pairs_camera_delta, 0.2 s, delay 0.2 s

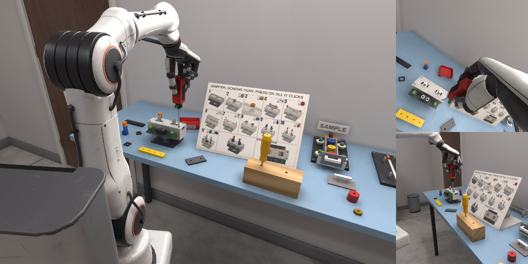R -77 -174 989, -1 88 47, 42 -42 80, 35, tips 22 37 176, 33 93 178, 9 93 178, -14 60 79, -31 59 72. Base. Camera 1391, 2 -89 -46

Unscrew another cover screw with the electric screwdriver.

position x=+0 y=-7 z=-3 rotation rx=-0.4 ry=+0.0 rz=+0.0 grip=-15 thumb thumb_x=+3 thumb_y=+36 thumb_z=-12 index index_x=-2 index_y=-18 index_z=-6 middle middle_x=-1 middle_y=-18 middle_z=-7 ring ring_x=+0 ring_y=+0 ring_z=+0 little little_x=+1 little_y=+0 little_z=+1 | base forward=+0 left=+0 turn_left=+0.0
